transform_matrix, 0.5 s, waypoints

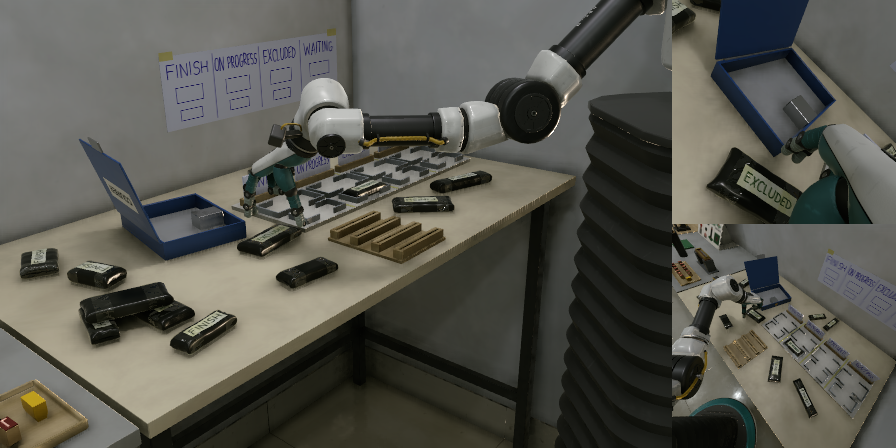R 642 -221 60, 0 0 -100, 80 -60 -1, 94, tips 15 -8 124, 24 101 125, 7 101 125, -10 40 66, -21 39 60. Base. Camera 589 896 476, -4 -93 -37, -100 6 -3
matrix: 0.601 0.799 -0.004 0.642 0.799 -0.601 0.003 -0.221 0.000 -0.005 -1.000 0.060; gripper: 0.094; thumb: 0.015 -0.008 0.124; index: 0.024 0.101 0.125; middle: 0.007 0.101 0.125; ring: -0.010 0.040 0.066; little: -0.021 0.039 0.060
base: 0.000 0.000 0.000

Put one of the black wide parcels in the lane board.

matrix: 0.601 0.799 -0.004 0.641 0.799 -0.601 0.003 -0.220 0.000 -0.005 -1.000 0.020; gripper: 0.093; index: 0.023 0.101 0.125; ring: -0.010 0.041 0.066
